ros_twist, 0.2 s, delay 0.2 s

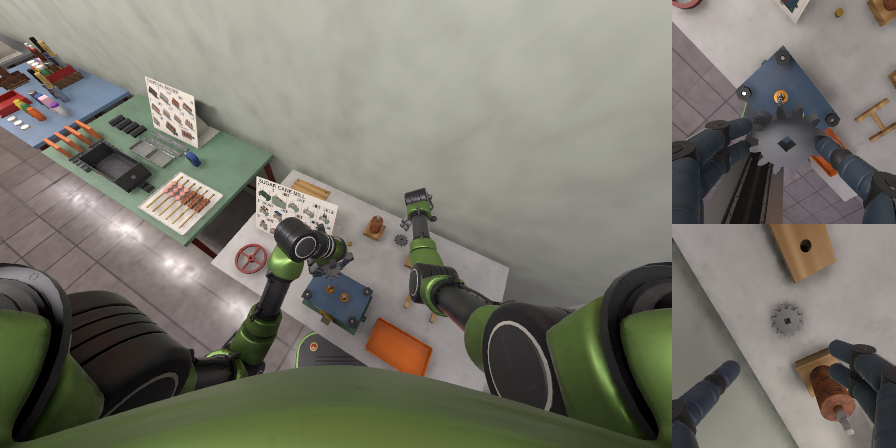R 642 -351 191, -2 1 -100, -66 75 2, 80, tips 0 -49 145, 12 48 147, -12 48 146. L 345 8 431, -2 1 -100, 25 -97 -2, 56, tips 0 37 145, 12 -36 146, -12 -37 146. Base. Head 0 60. Camera 122 -12 1093, 49 1 -87, 0 -100 -1

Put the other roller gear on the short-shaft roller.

right_twist: {linear: {x: 0.001, y: 0.004, z: 0.001}, angular: {x: 0.00, y: 0.00, z: 0.00}}
right_gripper: {position: 0.080}
right_thumb: {thumb_x: 0.000, thumb_y: 0.000, thumb_z: 0.000}
right_index: {index_x: 0.000, index_y: 0.000, index_z: 0.000}
right_middle: {middle_x: 0.000, middle_y: 0.000, middle_z: 0.000}
left_twist: {linear: {x: 0.004, y: 0.005, z: -0.002}, angular: {x: 0.00, y: 0.00, z: 0.00}}
left_gripper: {position: 0.041}
left_thumb: {thumb_x: 0.000, thumb_y: 0.000, thumb_z: 0.000}
left_index: {index_x: 0.000, index_y: 0.000, index_z: 0.000}
left_middle: {middle_x: 0.000, middle_y: 0.000, middle_z: 0.000}
cmd_vel: {linear: {x: -0.008, y: 0.004}, angular: {z: 0.00}}
head: {pan: 0.00, tilt: 0.00}
